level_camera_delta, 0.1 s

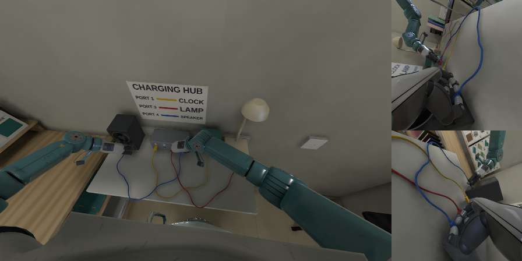R -76 600 354, 2 93 37, -100 -1 8, 2, tips 19 34 107, 18 57 108, 7 45 63. L -368 604 363, 6 87 49, -99 0 12, 0, tips 18 -35 106, 23 -57 108, 6 -43 68. Base. Camera 631, 0 77 64, 100 0 0

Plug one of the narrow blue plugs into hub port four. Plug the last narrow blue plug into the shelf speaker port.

R503500504500500500498t498515491i503486492m500500500 L501500502500500500499t501486492i498513492m501500497 B500500500
